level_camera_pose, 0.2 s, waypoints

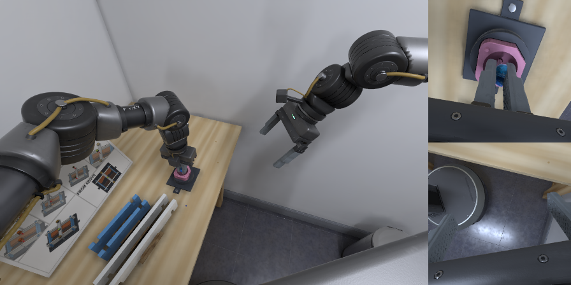R 159 427 360, -50 87 -7, -14 0 99, 110. L -119 625 417, 0 100 1, 95 0 -31, 10. Base. Head -14 49. Camera 682, 0 75 66, 100 0 0
R540607340450587493486500599110 L470656354500600501595500469010 B500500500 E500500

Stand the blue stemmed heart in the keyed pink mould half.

R540607340451587493487500599110 L471657354500600501595500468000
